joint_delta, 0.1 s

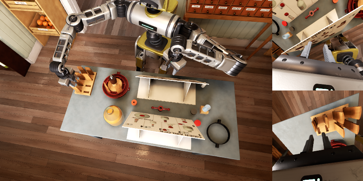R joints 96 37 -107 57 -79 82 -88, 573 -316 1003, -1 0 -100, -96 -28 0, 29. L joints 108 65 -71 131 120 -111 51, 279 235 1182, 0 1 -100, -38 -93 -1, 40. Torso joints 478. Base. Camera 716 323 1922, -30 -24 -92, -50 86 -7

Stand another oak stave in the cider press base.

R467488504435497480410500 B500500500
